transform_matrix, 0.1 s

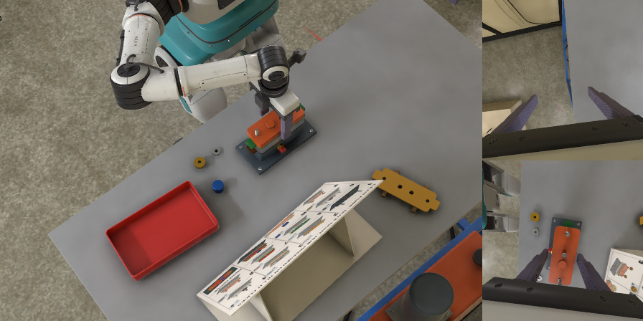R 434 -176 1017, 0 0 -100, 100 -5 0, 74. L 493 453 1059, 0 0 -100, 0 -100 0, 128. Base. Camera 1082 -727 2562, -36 24 -90, 65 76 -6
right matrix: 0.048 0.999 0.001 0.434 0.999 -0.048 0.001 -0.176 0.001 0.001 -1.000 1.017; gripper: 0.074
left matrix: 1.000 0.001 0.001 0.493 0.001 -1.000 0.000 0.453 0.001 0.000 -1.000 1.059; gripper: 0.128
base: 0.000 0.000 0.000

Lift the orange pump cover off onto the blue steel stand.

right matrix: 0.040 0.999 0.001 0.435 0.999 -0.040 0.001 -0.176 0.001 0.001 -1.000 1.017; gripper: 0.034
